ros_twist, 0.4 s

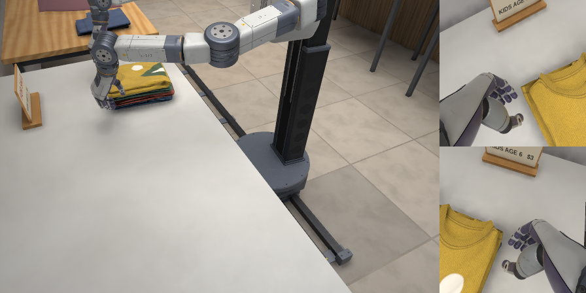R 709 -132 91, -42 34 -84, 89 -1 -45, 31, tips 15 24 125, 21 70 125, 4 70 125, -13 71 122, -28 72 109. L 710 135 91, -43 -34 -84, -89 0 45, 31, tips 15 -24 124, 21 -70 125, 4 -70 125, -13 -70 122, -28 -72 110. Base. Camera 674 1110 685, -24 -70 -67, -95 32 0

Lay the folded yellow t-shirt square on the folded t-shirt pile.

right_twist: {linear: {x: -0.015, y: -0.018, z: 0.047}, angular: {x: 0.01, y: -0.14, z: 0.00}}
right_gripper: {position: 0.031}
right_thumb: {thumb_x: 0.000, thumb_y: 0.000, thumb_z: 0.000}
right_index: {index_x: 0.000, index_y: 0.000, index_z: 0.000}
right_middle: {middle_x: 0.000, middle_y: 0.000, middle_z: 0.000}
right_ring: {ring_x: 0.000, ring_y: 0.000, ring_z: 0.000}
right_little: {little_x: 0.000, little_y: 0.000, little_z: 0.000}
left_twist: {linear: {x: -0.013, y: 0.018, z: 0.050}, angular: {x: -0.01, y: -0.16, z: 0.00}}
left_gripper: {position: 0.032}
left_thumb: {thumb_x: 0.000, thumb_y: 0.000, thumb_z: 0.000}
left_index: {index_x: 0.000, index_y: 0.000, index_z: 0.000}
left_middle: {middle_x: 0.000, middle_y: 0.000, middle_z: 0.000}
left_ring: {ring_x: 0.000, ring_y: 0.000, ring_z: 0.000}
left_little: {little_x: 0.000, little_y: 0.000, little_z: 0.000}
cmd_vel: {linear: {x: 0.000, y: 0.000}, angular: {z: 0.000}}
